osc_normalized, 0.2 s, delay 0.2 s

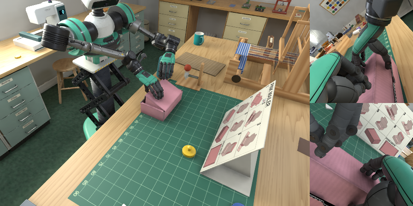R 537 -163 972, 20 0 -98, 98 0 20, 69, tips 17 14 125, 21 97 126, 4 98 125, -12 95 121, -27 93 108. L 529 -63 1021, 10 -37 -92, -29 88 -38, 0, tips 15 -51 121, 24 -46 124, 4 -50 125, -12 -51 121, -28 -53 109. Base. Camera 979 -888 1615, -39 66 -64, 85 53 3

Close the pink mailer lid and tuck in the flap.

[0.000, 0.000, 0.000, 0.000, 0.000, 0.000, -0.12, 0.000, 0.000, 0.000, 0.000, 0.000, 0.000, 0.000, 0.000, 0.000, 0.000, 0.000, 0.000, 0.000, 0.000, 0.000, 0.026, 0.005, -0.036, 0.000, 0.000, 0.000, 1.00, 0.000, 0.000, 0.000, 0.000, 0.000, 0.000, 0.000, 0.000, 0.000, 0.000, 0.000, 0.000, 0.000, 0.000, 0.000, 0.000, 0.000, 0.000]
